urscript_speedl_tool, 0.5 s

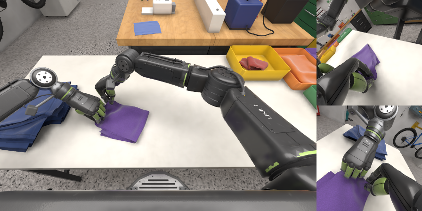R -210 465 345, -5 99 -16, -97 -1 23, 0, tips 15 39 125, 21 51 126, 3 51 126, -12 47 122, -28 49 109. L -257 494 271, 6 100 -2, -97 6 25, 0, tips 16 -42 122, 21 -56 124, 4 -57 125, -12 -54 122, -28 -55 110. Base. Head 0 55. Camera 509, 0 82 57, 100 0 0

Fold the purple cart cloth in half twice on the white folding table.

speedl(in_tool([0.000, 0.000, 0.000, 0.00, 0.00, 0.00]), a=5) # right
rq_move(255) # right
set_thumb([0.000, 0.000, 0.000]) # right
set_index([0.000, 0.000, 0.000]) # right
set_middle([0.000, 0.000, 0.000]) # right
set_ring([0.000, 0.000, 0.000]) # right
set_little([0.000, 0.000, 0.000]) # right
speedl(in_tool([0.001, -0.003, -0.013, 0.00, 0.00, 0.00]), a=5) # left
rq_move(255) # left
set_thumb([0.000, -0.004, -0.001]) # left
set_index([0.002, 0.004, -0.001]) # left
set_middle([0.001, 0.004, 0.000]) # left
set_ring([0.000, 0.003, 0.000]) # left
set_little([0.000, 0.002, 0.000]) # left
set_base([0.000, 0.000, 0.000])
set_head([0.00, 0.00])
